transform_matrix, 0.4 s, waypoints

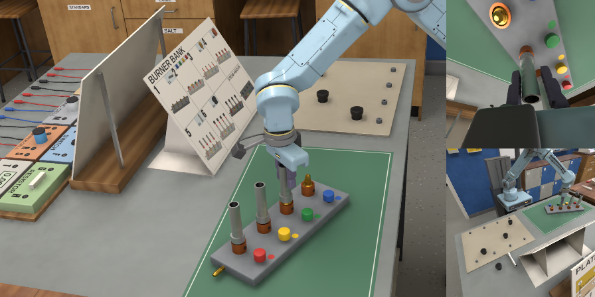R 545 256 113, 0 0 -100, -71 71 0, 31. Base. Camera 262 1320 860, 31 -80 -52, -95 -30 -11
matrix: -0.708 -0.706 0.002 0.545 -0.706 0.708 0.001 0.256 -0.002 -0.001 -1.000 0.113; gripper: 0.031
base: 0.000 0.000 0.000

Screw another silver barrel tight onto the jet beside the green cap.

matrix: -0.320 -0.948 0.002 0.549 -0.948 0.320 0.002 0.261 -0.002 -0.001 -1.000 0.113
